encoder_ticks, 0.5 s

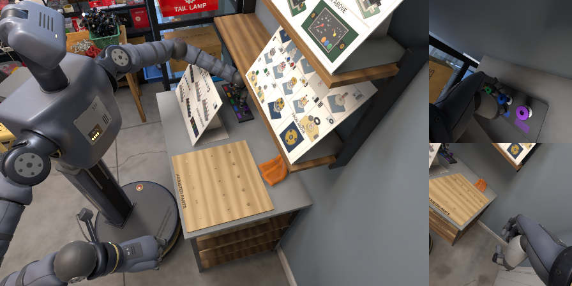R joints 36 77 -19 122 92 -74 -2, 441 -300 352, 0 1 -100, 76 65 0, 11, tips 17 28 107, 17 66 108, 6 43 74, -10 40 66, -21 39 60. L joints 41 65 -58 70 46 -75 102, 483 606 66, 0 -14 -99, 2 -99 14, 21, tips 15 -29 124, 24 -64 125, 6 -65 125, -10 -40 65, -21 -39 59. Torso joints 789. Base. Camera 661 -401 1082, -19 55 -81, 95 31 -1
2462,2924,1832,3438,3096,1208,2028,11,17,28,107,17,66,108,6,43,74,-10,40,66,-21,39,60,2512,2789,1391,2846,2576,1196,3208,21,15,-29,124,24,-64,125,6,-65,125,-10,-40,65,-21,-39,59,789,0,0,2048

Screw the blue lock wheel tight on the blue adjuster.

2462,2924,1832,3438,3096,1208,2028,12,17,28,107,17,66,108,6,43,73,-10,40,66,-21,39,59,2465,2908,1339,2893,2761,1596,2551,3,16,-48,118,22,-54,122,6,-54,121,-10,-40,60,-20,-40,54,790,0,0,2048
